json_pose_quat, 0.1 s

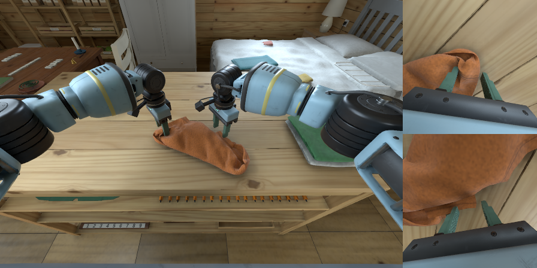R 616 -75 850, 0 -1 -100, 86 50 0, 52. L 624 154 850, 0 0 -100, 80 60 0, 52. Base. Head 0 48. Camera 203 0 1281, 67 0 -74, 0 -100 0
{"right": {"position": [0.616, -0.075, 0.850], "rotation": [0.001, 0.499, 0.867, -0.003], "gripper": 0.052}, "left": {"position": [0.624, 0.154, 0.850], "rotation": [0.002, -0.449, -0.893, 0.001], "gripper": 0.052}, "base": [0.000, 0.000, 0.000], "head": [0.001, 0.836]}

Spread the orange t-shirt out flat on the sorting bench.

{"right": {"position": [0.617, -0.074, 0.839], "rotation": [0.001, 0.499, 0.867, -0.002]}, "left": {"position": [0.624, 0.154, 0.839], "rotation": [0.001, -0.450, -0.893, 0.001]}}
